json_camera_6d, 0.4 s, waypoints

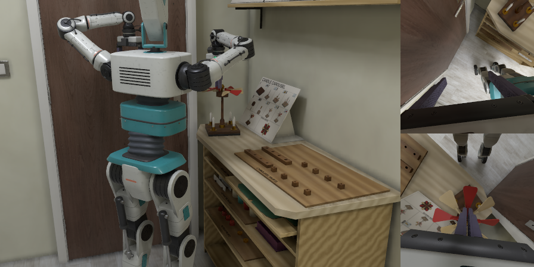R 96 -249 2156, 2 96 29, -78 -17 61, 5. L -357 -332 2123, 1 96 29, 83 15 -53, 128. Base. Camera 1492, -1 -96 -29
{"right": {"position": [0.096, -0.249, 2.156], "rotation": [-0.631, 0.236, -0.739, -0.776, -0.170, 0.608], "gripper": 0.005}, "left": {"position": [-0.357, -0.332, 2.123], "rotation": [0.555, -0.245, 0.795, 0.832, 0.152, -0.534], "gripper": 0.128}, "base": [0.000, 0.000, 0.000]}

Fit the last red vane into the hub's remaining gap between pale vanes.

{"right": {"position": [0.096, -0.241, 2.159], "rotation": [-0.631, 0.235, -0.739, -0.776, -0.178, 0.605], "gripper": 0.000}, "left": {"position": [-0.357, -0.332, 2.123], "rotation": [0.555, -0.245, 0.795, 0.831, 0.152, -0.534], "gripper": 0.128}, "base": [0.000, 0.000, 0.000]}
